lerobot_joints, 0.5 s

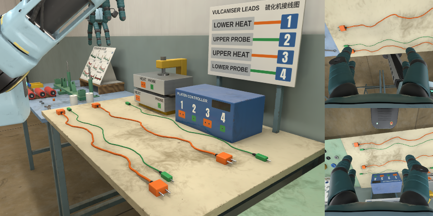R joints 129 30 -78 96 131 -115 -11, 332 -95 423, 0 0 -100, 0 100 0, 112, tips 19 -66 131, 19 66 131, -19 66 131, -19 -66 131. L joints 125 59 -93 95 112 -115 130, 428 300 348, 0 0 -100, 0 -100 0, 112, tips 19 66 131, 19 -66 131, -19 -66 131, -19 66 131. Torso joints 696. Base. Camera 90 -798 375, 48 83 -27, 86 -51 -1
{"right_j1.pos": 129.4, "right_j2.pos": 30.5, "right_j3.pos": -77.5, "right_j4.pos": 95.7, "right_j5.pos": 130.8, "right_j6.pos": -115.1, "right_j7.pos": -11.3, "right_grip.pos": 100, "right_thumb_x.pos": 18.6, "right_thumb_y.pos": -65.8, "right_thumb_z.pos": 131.2, "right_index_x.pos": 18.6, "right_index_y.pos": 65.7, "right_index_z.pos": 131.2, "right_middle_x.pos": -18.6, "right_middle_y.pos": 65.7, "right_middle_z.pos": 131.2, "right_ring_x.pos": -18.6, "right_ring_y.pos": -65.7, "right_ring_z.pos": 131.2, "left_j1.pos": 125.2, "left_j2.pos": 59.1, "left_j3.pos": -92.6, "left_j4.pos": 95.0, "left_j5.pos": 111.7, "left_j6.pos": -115.3, "left_j7.pos": 130.4, "left_grip.pos": 100, "left_thumb_x.pos": 18.6, "left_thumb_y.pos": 66.1, "left_thumb_z.pos": 131.0, "left_index_x.pos": 18.6, "left_index_y.pos": -66.1, "left_index_z.pos": 131.0, "left_middle_x.pos": -18.6, "left_middle_y.pos": -66.1, "left_middle_z.pos": 131.0, "left_ring_x.pos": -18.6, "left_ring_y.pos": 66.2, "left_ring_z.pos": 131.0, "t1.pos": 695.8, "forward.pos": 0.0, "left.pos": 0.0, "turn_left.pos": 0.0}

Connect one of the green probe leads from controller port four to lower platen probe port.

{"right_j1.pos": 129.5, "right_j2.pos": 30.8, "right_j3.pos": -77.4, "right_j4.pos": 96.2, "right_j5.pos": 131.0, "right_j6.pos": -115.1, "right_j7.pos": -11.1, "right_grip.pos": 100, "right_thumb_x.pos": 18.6, "right_thumb_y.pos": -65.8, "right_thumb_z.pos": 131.2, "right_index_x.pos": 18.6, "right_index_y.pos": 65.7, "right_index_z.pos": 131.2, "right_middle_x.pos": -18.6, "right_middle_y.pos": 65.7, "right_middle_z.pos": 131.2, "right_ring_x.pos": -18.6, "right_ring_y.pos": -65.7, "right_ring_z.pos": 131.2, "left_j1.pos": 125.4, "left_j2.pos": 59.1, "left_j3.pos": -92.6, "left_j4.pos": 95.3, "left_j5.pos": 111.8, "left_j6.pos": -115.4, "left_j7.pos": 130.7, "left_grip.pos": 100, "left_thumb_x.pos": 18.6, "left_thumb_y.pos": 66.1, "left_thumb_z.pos": 131.0, "left_index_x.pos": 18.6, "left_index_y.pos": -66.1, "left_index_z.pos": 131.0, "left_middle_x.pos": -18.6, "left_middle_y.pos": -66.1, "left_middle_z.pos": 131.0, "left_ring_x.pos": -18.6, "left_ring_y.pos": 66.2, "left_ring_z.pos": 131.0, "t1.pos": 695.8, "forward.pos": 80.3, "left.pos": 57.5, "turn_left.pos": 3.8}
